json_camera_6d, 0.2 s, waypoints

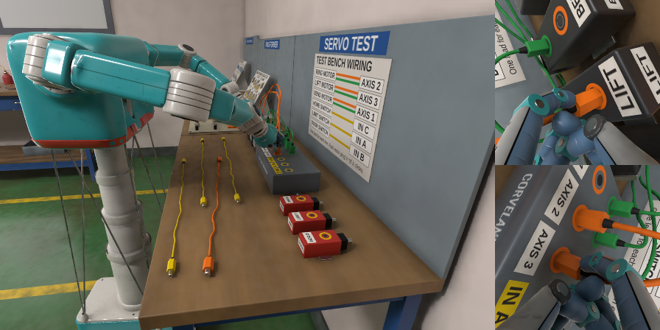R 103 -67 1011, 49 36 79, 83 -46 -31, 0, tips 0 25 79, 13 0 124, 0 13 123, 16 0 92. L 55 -194 1312, 65 75 -12, -76 64 -12, 0, tips 0 -25 79, 11 0 124, 0 -13 124, 14 0 93. Base. Camera 1256, 0 -92 -39
{"right": {"position": [0.103, -0.067, 1.011], "rotation": [-0.247, -0.813, 0.527, 0.835, -0.455, -0.310], "gripper": 0.000, "thumb": [0.000, 0.025, 0.079], "index": [0.013, 0.000, 0.124], "middle": [0.000, 0.013, 0.123], "ring": [0.016, 0.000, 0.092]}, "left": {"position": [0.055, -0.194, 1.312], "rotation": [0.016, -0.172, -0.985, -0.758, 0.641, -0.124], "gripper": 0.000, "thumb": [0.000, -0.025, 0.079], "index": [0.011, 0.000, 0.124], "middle": [0.000, -0.013, 0.124], "ring": [0.014, 0.000, 0.093]}, "base": [0.000, 0.000, 0.000]}

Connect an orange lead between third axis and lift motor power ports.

{"right": {"position": [0.103, -0.063, 1.011], "rotation": [-0.239, -0.810, 0.535, 0.839, -0.450, -0.306], "gripper": 0.001, "thumb": [0.000, 0.024, 0.085], "index": [0.004, 0.000, 0.121], "middle": [0.000, 0.003, 0.119], "ring": [0.020, 0.000, 0.081]}, "left": {"position": [0.055, -0.193, 1.313], "rotation": [0.022, -0.175, -0.984, -0.761, 0.635, -0.130], "gripper": 0.000, "thumb": [0.000, -0.023, 0.084], "index": [0.017, 0.000, 0.124], "middle": [0.000, -0.019, 0.124], "ring": [0.018, 0.000, 0.084]}, "base": [0.000, 0.000, 0.001]}
